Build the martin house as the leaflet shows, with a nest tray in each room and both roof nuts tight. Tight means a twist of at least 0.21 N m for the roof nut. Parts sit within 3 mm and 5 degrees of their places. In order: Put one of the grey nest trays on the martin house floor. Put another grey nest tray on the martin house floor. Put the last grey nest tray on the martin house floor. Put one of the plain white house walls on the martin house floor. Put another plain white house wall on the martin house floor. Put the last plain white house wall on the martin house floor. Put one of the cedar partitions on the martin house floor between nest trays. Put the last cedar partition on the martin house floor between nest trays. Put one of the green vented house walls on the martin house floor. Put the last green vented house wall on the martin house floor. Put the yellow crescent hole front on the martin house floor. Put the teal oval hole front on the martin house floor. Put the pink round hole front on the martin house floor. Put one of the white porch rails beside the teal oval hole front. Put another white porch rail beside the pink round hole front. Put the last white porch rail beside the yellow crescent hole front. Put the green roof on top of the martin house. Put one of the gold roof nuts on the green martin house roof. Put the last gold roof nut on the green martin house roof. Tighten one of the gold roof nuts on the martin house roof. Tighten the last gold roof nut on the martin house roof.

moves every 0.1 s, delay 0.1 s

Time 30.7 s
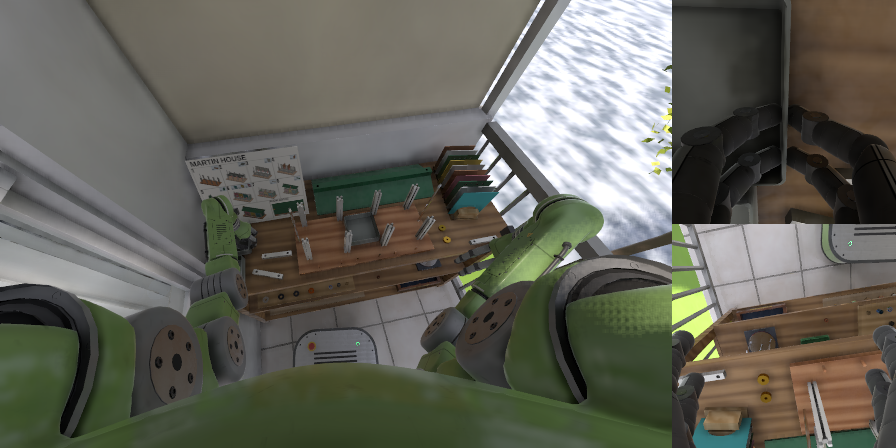C560 R607652304501600501400501492126t518426647i518574647m482574647r482426647e556615254 L413711348507600500597494523000t518507646i518492646m482493646r482507646e436629279

L500488499i500533479
L500486499
L500485499r500469480
L500490500i500533478
hold
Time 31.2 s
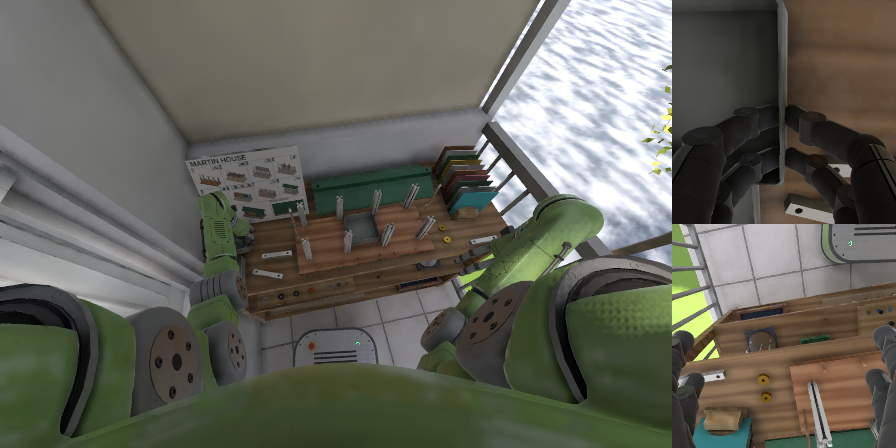C560 R607652304501600501400501492126t518426647i518574647m482574647r482426647e556615254 L413705348507600500597494523000t518505646i518493646m482494646r482506645e436628278

L500499499
hold
L500498499
L500491499
L500481499
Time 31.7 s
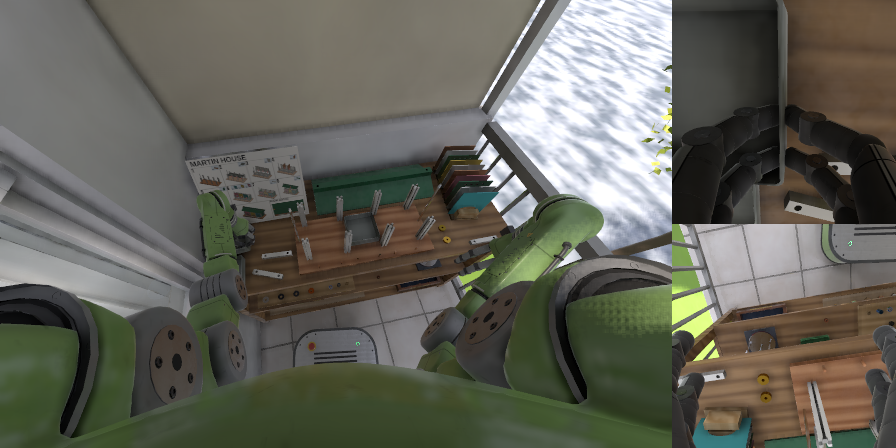C560 R607652304501600501400501492126t518426647i518574647m482574647r482426647e556615254 L413703348507600500597493523000t518505646i518493646m482494646r482506645e436628278

L501469502500499501500
L506460505500498501500
L513454509500496500500
L519452513500494500500
L523454516499491500500
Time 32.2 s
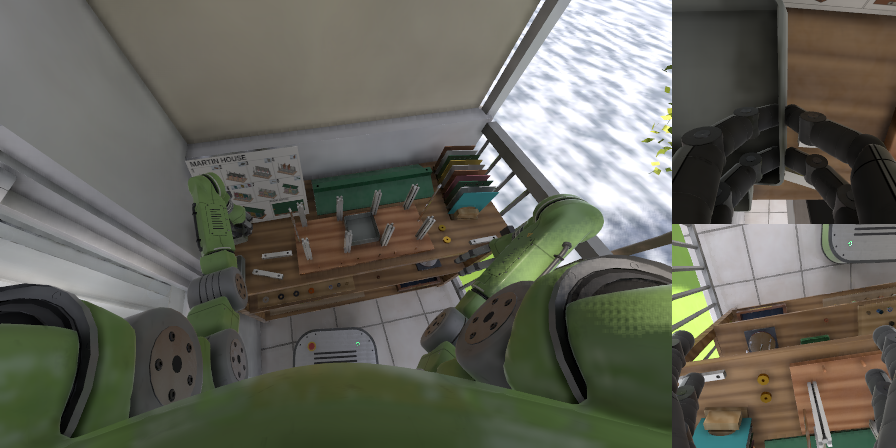C560 R607652304501600501400501492126t518426647i518574647m482574647r482426647e556615254 L418682352506600501596494529000t518505646i518493646m482494646r482506645e438623279

L526456517499489501500
L530459514499486501500
L533462509499483500500
L533465506499482500500
L533467505499482500500
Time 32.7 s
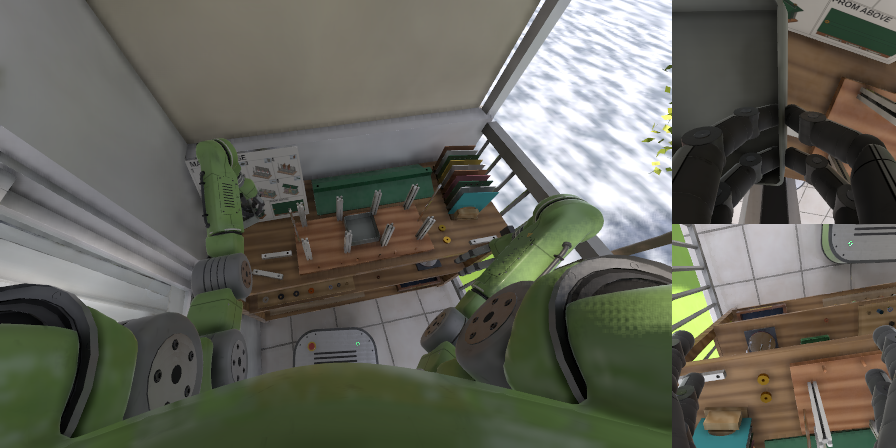C560 R607652304501600501400501492126t518426647i518574647m482574647r482426647e556615254 L434661359504600501584496554000t518505646i518493646m482494646r482506645e443615284

L532469506499482500500
L532470507499481500500
L533472507499481500500
L533474507499482501500
L534475506500482500500
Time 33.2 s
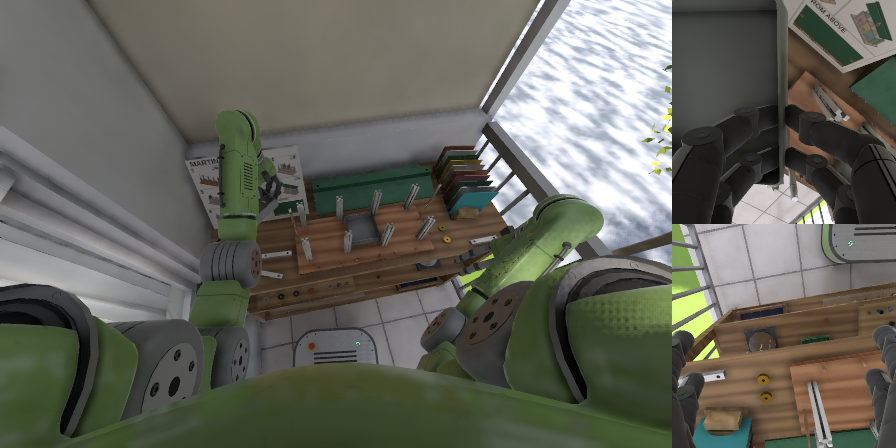C560 R607652304501600501400501492126t518426647i518574647m482574647r482426647e556615254 L452645364503600501560497580000t518505646i518493646m482494646r482506645e450607290

L534477505500482500500
L534481504500482500500
L535484504500482500500
L535488504500482500500
L535492505500482500500
